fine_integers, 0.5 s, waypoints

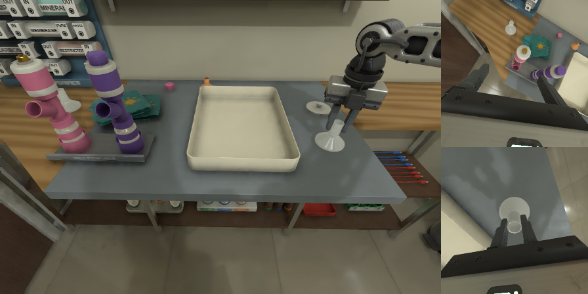R 454 -425 68, 0 0 -100, -57 -82 0, 26. L 516 280 356, 57 2 -82, 2 -100 -1, 100. Base. Head -15 43. Camera 120 -21 392, 71 -19 -68, -26 -97 0
45385,-42453,6790,-29971,9407,-23,2580,51636,27989,35596,-29858,-269,-9395,10001,0,0,0,-2605,7517

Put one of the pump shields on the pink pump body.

47405,-39465,14671,-30690,6943,-72,1581,51639,28020,35573,-29859,-268,-9394,10001,-27,3,-3,-2604,7517
